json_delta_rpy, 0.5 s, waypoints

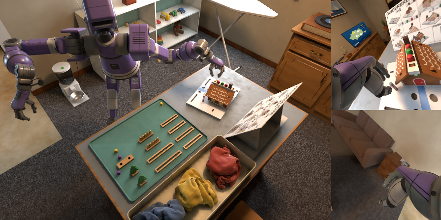R 458 -367 1002, 0 0 -100, 90 -43 0, 34, tips 15 22 125, 24 71 126, 6 71 125, -10 40 66. L 86 658 937, 5 7 -100, -13 -99 -7, 24, tips 15 -27 124, 24 -66 126, 6 -66 125, -10 -40 66. Base. Camera 1143 317 1816, -65 1 -76, 1 100 -1

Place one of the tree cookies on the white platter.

{"right": {"position": {"x": -0.2, "y": 0.1, "z": -0.3}, "thumb": {"thumb_x": 0.1, "thumb_y": 0.0, "thumb_z": 0.0}, "index": {"index_x": 0.0, "index_y": 0.1, "index_z": 0.0}, "middle": {"middle_x": 0.0, "middle_y": -0.1, "middle_z": 0.0}, "ring": {"ring_x": 0.0, "ring_y": 0.0, "ring_z": -0.7}}, "left": {"position": {"x": 43.0, "y": -84.9, "z": 21.8}, "rotation": {"roll": -2.8, "pitch": -3.8, "yaw": -26.6}, "grip": 0.26, "thumb": {"thumb_x": 0.0, "thumb_y": 1.3, "thumb_z": 0.0}, "index": {"index_x": -1.0, "index_y": -1.9, "index_z": 0.0}, "middle": {"middle_x": 0.0, "middle_y": -1.2, "middle_z": 0.0}, "ring": {"ring_x": 0.0, "ring_y": 0.0, "ring_z": -0.1}}, "base": {"forward": -0.1, "left": 0.1, "turn_left": 0.0}}
